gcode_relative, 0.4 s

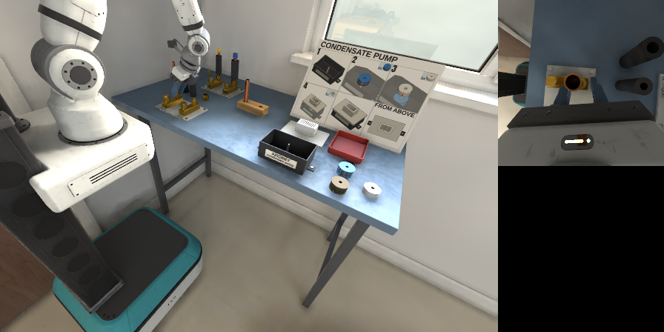R 413 56 851, -8 49 -87, 98 18 1, 36. Camera -177 -624 1222, 67 36 -64, 54 -84 9

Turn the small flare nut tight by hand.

G91 G1 X0.7 Y-0.1 Z0.4 A0.0 B-0.2 C16.7 S36.4
